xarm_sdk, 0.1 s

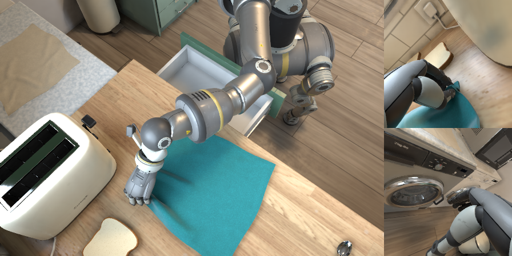R 550 23 910, 0 0 -100, 100 0 0, 81, tips 13 -10 103, 18 89 104, 3 89 105, -11 90 102, -24 88 86. L 624 762 930, 3 4 -100, -59 -81 -4, 0, tips 15 -40 100, 18 -53 106, 4 -50 105, -10 -44 103, -23 -46 92. Camera 481 965 1696, -1 -43 -90, -99 9 -4
right.set_servo_cartesian([549.9, 22.7, 909.9, 179.9, -0.1, 90.0])
right.set_gripper_position(850)
right.move_thumb(12.5, -10.3, 103.3)
right.move_index(17.8, 89.0, 104.3)
right.move_middle(3.3, 89.5, 105.3)
right.move_ring(-10.5, 89.9, 102.2)
right.move_little(-23.7, 87.8, 85.8)
left.set_servo_cartesian([624.2, 761.8, 929.5, -177.4, -0.1, -36.2])
left.set_gripper_position(0)
left.move_thumb(15.1, -40.2, 100.4)
left.move_index(18.2, -53.1, 106.0)
left.move_middle(3.9, -49.8, 104.8)
left.move_ring(-10.2, -44.4, 102.7)
left.move_little(-23.2, -45.5, 91.6)

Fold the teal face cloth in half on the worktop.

right.set_servo_cartesian([549.9, 22.6, 909.7, 179.9, -0.1, 90.0])
left.set_servo_cartesian([624.0, 761.9, 943.3, -176.0, 0.0, -35.6])
left.move_thumb(19.4, -69.4, 79.2)
left.move_index(16.4, -25.9, 93.1)
left.move_middle(4.2, -37.2, 98.8)
left.move_ring(-10.2, -44.9, 102.5)
left.move_little(-23.3, -45.3, 91.6)
